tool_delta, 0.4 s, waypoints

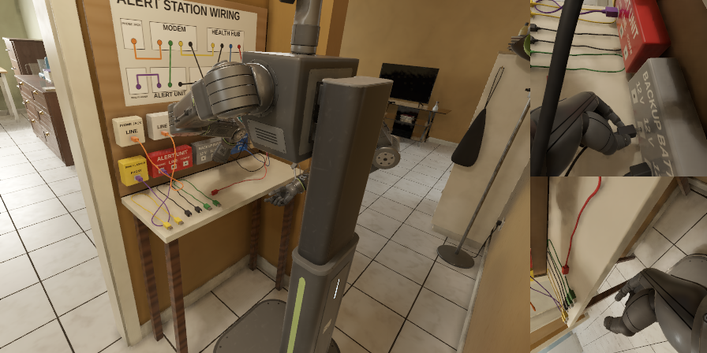R 52 550 940, -78 -7 -62, -34 89 32, 16, tips 13 19 104, 13 60 105, 6 36 62, -8 34 55, -18 33 50. L -181 478 1142, -19 58 79, 44 -67 60, 4, tips 13 -27 104, 13 -50 105, 6 -38 53, -8 -36 47, -18 -35 42. Base. Camera 1386, 3 44 90, 100 -7 0

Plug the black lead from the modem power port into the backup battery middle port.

R500500500500500501501t499500500i500500500m500501499r500500500l500500499 L504502505502499497496t502481492i504520491m500500500r500501500l501501501 B500500500
